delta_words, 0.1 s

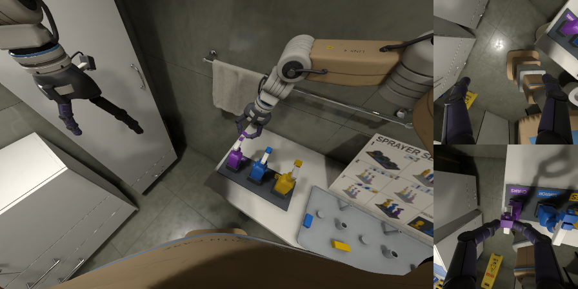R 111 435 390, -24 97 10, 83 26 -49, 17, tips 0 -16 146, 0 18 146. L -268 258 242, 0 100 0, 100 0 3, 126, tips 0 75 146, 0 -74 147. Base. Camera 684, 0 79 61, 100 0 0

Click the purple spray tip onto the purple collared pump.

R right 5 down 6 away 6 tipnear 1 ccw 3 close 15t500516493i500475489 L right 0 tipaway 0
